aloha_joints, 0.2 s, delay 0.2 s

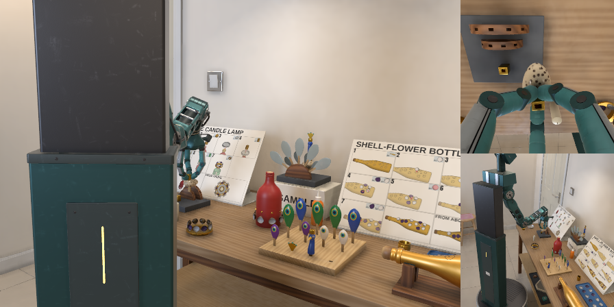R joints 20 22 91 23 -80 146, 540 -122 127, 1 0 -100, -96 -29 0, 8, tips 0 -7 151, 7 4 151, -18 11 153. Torso joints 693. Base. Camera -835 -166 424, 99 -7 -16, -6 -100 2
[0.348, 0.392, 1.586, 0.404, -1.398, 2.544, 0.05, 0.000, -0.007, 0.151, 0.007, 0.004, 0.151, -0.018, 0.011, 0.153, 0.693, 0.000, 0.000, 0.000]

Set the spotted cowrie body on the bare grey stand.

[0.304, 0.415, 1.542, 0.381, -1.362, 2.573, 0.00, 0.000, -0.001, 0.149, -0.003, 0.003, 0.147, -0.001, 0.005, 0.145, 0.693, 0.000, 0.000, 0.000]
